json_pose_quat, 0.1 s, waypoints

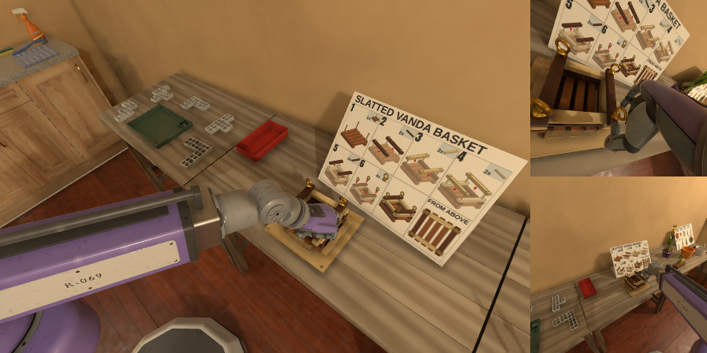R 554 -329 878, -2 0 -100, 76 -65 -2, 17, tips 17 23 104, 17 73 106, 6 36 86, -9 32 78, -18 32 70. Base. Camera 228 -480 1485, 51 45 -73, 54 -83 -14
{"arm": {"position": [0.554, -0.329, 0.878], "rotation": [0.005, -0.908, -0.420, 0.008], "gripper": 0.017, "thumb": [0.017, 0.023, 0.104], "index": [0.017, 0.073, 0.106], "middle": [0.006, 0.036, 0.086], "ring": [-0.009, 0.032, 0.078], "little": [-0.018, 0.032, 0.070]}, "base": [0.000, 0.000, 0.000]}

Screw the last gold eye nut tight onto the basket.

{"arm": {"position": [0.556, -0.330, 0.878], "rotation": [0.003, -0.803, -0.596, 0.001], "gripper": 0.018, "thumb": [0.017, 0.024, 0.105], "index": [0.017, 0.072, 0.105], "middle": [0.007, 0.036, 0.087], "ring": [-0.008, 0.031, 0.077], "little": [-0.018, 0.033, 0.070]}, "base": [0.001, -0.001, 0.000]}
